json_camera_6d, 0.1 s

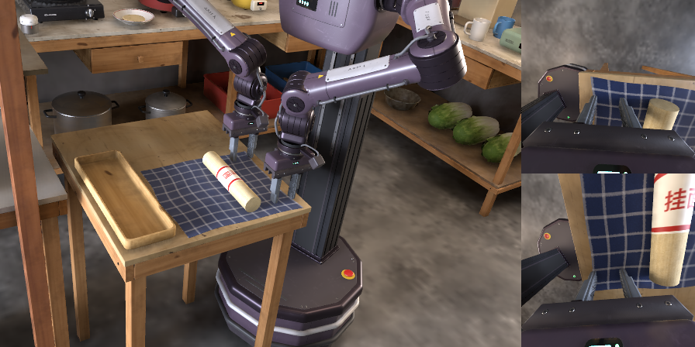R -50 -52 1477, -12 84 54, -85 19 -49, 42. L 55 53 1341, -13 84 53, -85 19 -50, 40. Camera 774, 12 -84 -54
{"right": {"position": [-0.050, -0.052, 1.477], "rotation": [0.514, 0.513, -0.687, -0.849, 0.193, -0.491], "gripper": 0.042}, "left": {"position": [0.055, 0.053, 1.341], "rotation": [0.518, 0.512, -0.686, -0.846, 0.185, -0.500], "gripper": 0.040}}

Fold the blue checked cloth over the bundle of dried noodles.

{"right": {"position": [-0.051, -0.050, 1.478], "rotation": [0.515, 0.513, -0.687, -0.849, 0.192, -0.493], "gripper": 0.042}, "left": {"position": [0.055, 0.055, 1.343], "rotation": [0.517, 0.512, -0.686, -0.846, 0.186, -0.500], "gripper": 0.040}}
